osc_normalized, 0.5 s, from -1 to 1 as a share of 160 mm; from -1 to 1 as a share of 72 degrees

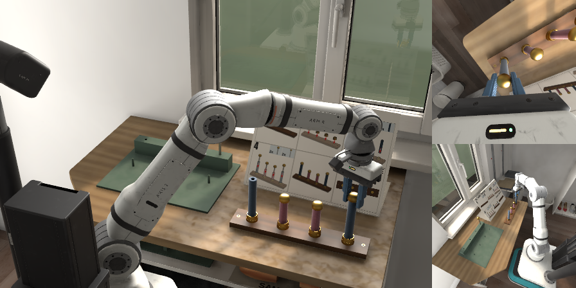R 392 -507 158, 0 0 -100, 43 90 0, 29. Base. Camera -860 -609 1038, 81 31 -51, 35 -94 -1

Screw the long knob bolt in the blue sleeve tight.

[0.000, 0.000, 0.000, -0.001, -0.001, -0.061, 0.65, 0.000, 0.000, 0.000]
